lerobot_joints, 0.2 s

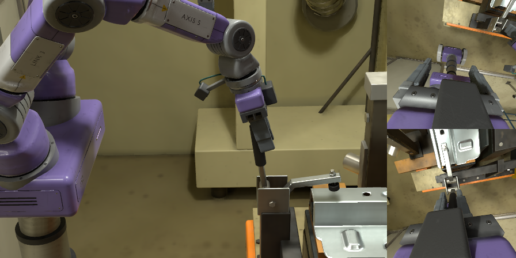R joints 6 31 18 99 -47 45 38, 535 -151 1122, 29 0 -96, -1 -100 0, 26. L joints -25 20 2 87 -19 83 30, 422 74 1290, 0 0 -100, 0 -100 0, 94. Torso joints 343. Camera 471 -1254 1744, -6 88 -47, 100 4 -5
{"right_j1.pos": 6.0, "right_j2.pos": 31.4, "right_j3.pos": 18.4, "right_j4.pos": 99.3, "right_j5.pos": -46.7, "right_j6.pos": 45.4, "right_j7.pos": 38.5, "right_grip.pos": 28, "left_j1.pos": -24.9, "left_j2.pos": 19.9, "left_j3.pos": 1.6, "left_j4.pos": 87.0, "left_j5.pos": -18.6, "left_j6.pos": 82.8, "left_j7.pos": 30.4, "left_grip.pos": 100, "t1.pos": 343.4}

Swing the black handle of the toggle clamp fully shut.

{"right_j1.pos": 6.4, "right_j2.pos": 33.3, "right_j3.pos": 18.5, "right_j4.pos": 97.3, "right_j5.pos": -46.2, "right_j6.pos": 45.9, "right_j7.pos": 37.0, "right_grip.pos": 18, "left_j1.pos": -24.9, "left_j2.pos": 20.2, "left_j3.pos": 1.6, "left_j4.pos": 86.6, "left_j5.pos": -18.6, "left_j6.pos": 82.9, "left_j7.pos": 30.3, "left_grip.pos": 100, "t1.pos": 343.2}
